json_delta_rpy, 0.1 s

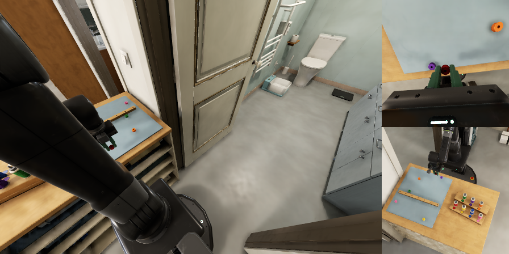R 381 -34 71, 0 0 -100, -5 -100 0, 19. Base. Head -45 48. Camera -114 -56 576, 47 -47 -74, -71 -71 0

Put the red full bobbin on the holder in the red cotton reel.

{"arm": {"position": {"x": 7.7, "y": 11.6, "z": 15.1}, "grip": 0.00}}
